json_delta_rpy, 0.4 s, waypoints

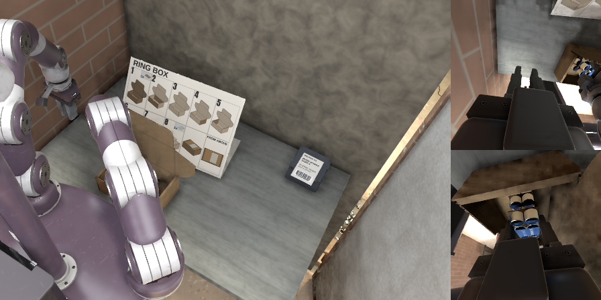R 333 116 944, 0 -36 -93, 100 0 0, 52. L 352 357 1063, -1 0 -100, 0 -100 0, 21. Base. Camera -202 -430 2056, 56 24 -79, 49 -87 9

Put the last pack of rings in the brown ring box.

{"right": {"position": {"x": 0.3, "y": 0.5, "z": -2.7}, "grip": 0.45}, "left": {"position": {"x": 0.1, "y": -0.1, "z": 0.0}}}
